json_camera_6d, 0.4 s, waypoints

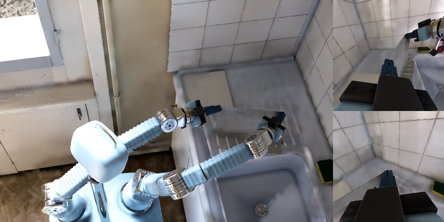R 458 23 1892, 58 -48 66, 80 50 -34, 2. L 205 -8 1908, 92 -20 32, 27 94 -20, 2. Camera 2672, 3 -51 -86
{"right": {"position": [0.458, 0.023, 1.892], "rotation": [0.169, -0.720, -0.673, 0.795, 0.503, -0.339], "gripper": 0.002}, "left": {"position": [0.205, -0.008, 1.908], "rotation": [0.265, -0.274, -0.924, 0.273, 0.941, -0.201], "gripper": 0.002}}

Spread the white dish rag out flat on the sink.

{"right": {"position": [0.458, -0.013, 1.984], "rotation": [0.169, -0.816, -0.552, 0.799, 0.442, -0.409], "gripper": 0.000}, "left": {"position": [0.201, -0.037, 1.996], "rotation": [0.398, -0.244, -0.885, 0.311, 0.943, -0.120], "gripper": 0.000}}
